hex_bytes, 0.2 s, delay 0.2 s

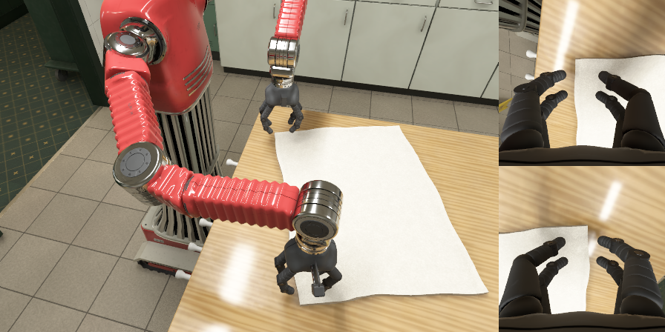R 94 686 339, 0 100 1, -100 0 -6, 48, tips 18 -32 147, 18 32 147, -18 32 146, -18 -32 147. L 73 677 825, 0 100 1, 100 0 5, 48, tips 18 32 147, 18 -32 147, -18 -32 147, -18 32 147. Camera 1641, -2 72 70, 100 3 0

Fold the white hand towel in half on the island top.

8017FF8068008008009E38008008008008008008008008008008008008008058158008008009DD800800800800800800800800800800800800
